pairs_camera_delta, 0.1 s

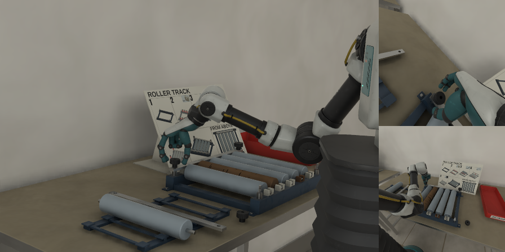R -45 101 1752, -5 98 19, -93 -12 36, 47, tips 15 15 124, 24 78 125, 6 78 125, -10 40 66, -21 39 60. Base. Camera 532, 5 -98 -19

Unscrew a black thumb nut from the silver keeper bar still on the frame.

position x=+0 y=+1 z=+0 rotation rx=-0.6 ry=+20.6 rz=+3.9 grip=+1 thumb thumb_x=+1 thumb_y=-1 thumb_z=+0 index index_x=+0 index_y=+0 index_z=+0 middle middle_x=+0 middle_y=+0 middle_z=+0 ring ring_x=+0 ring_y=+0 ring_z=+0 little little_x=+1 little_y=+0 little_z=+0 | base forward=+0 left=+0 turn_left=+0.0
